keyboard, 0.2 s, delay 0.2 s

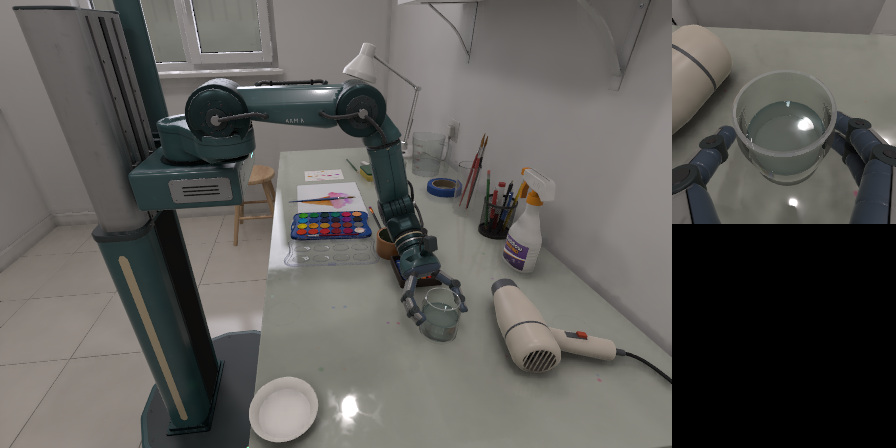R 179 450 472, 26 50 -83, -96 0 -30, 72, tips 0 -46 122, 10 41 123, -10 41 123. Camera 495, -1 49 87, 100 2 0

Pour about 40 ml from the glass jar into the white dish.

> x7 thumb 0 2 0 middle 0 4 0
